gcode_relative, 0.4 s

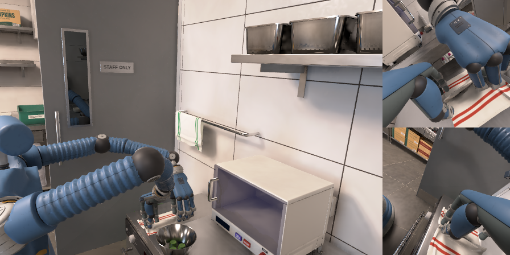R 609 -11 36, -1 -1 -100, 5 100 -1, 0, tips 25 64 198, 37 87 200, 7 84 199, -22 81 194. L 781 -20 43, 0 1 -100, 6 100 1, 53, tips 26 -36 198, 37 -114 200, 7 -114 199, -22 -115 194. Camera 90 -1157 859, 54 81 -23, 84 -54 4

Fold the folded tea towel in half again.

T2 G91 G1 X0.5 Y2.1 Z1.1 A0.0 B0.0 C0.0 S52.9
